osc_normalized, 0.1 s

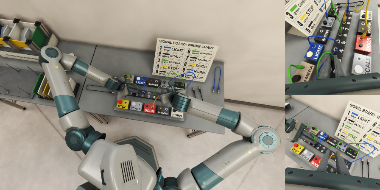R 528 8 271, 41 41 -82, 70 -71 0, 24. L 510 207 70, 41 -41 -81, -71 -70 -1, 13. Base. Camera 150 -53 1157, 30 17 -94, 49 -87 0

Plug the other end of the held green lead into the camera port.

[0.000, 0.000, 0.000, 0.000, 0.000, 0.000, 0.63, 0.000, 0.000, 0.010, 0.000, 0.000, 0.000, 1.00, 0.000, 0.000, 0.000]
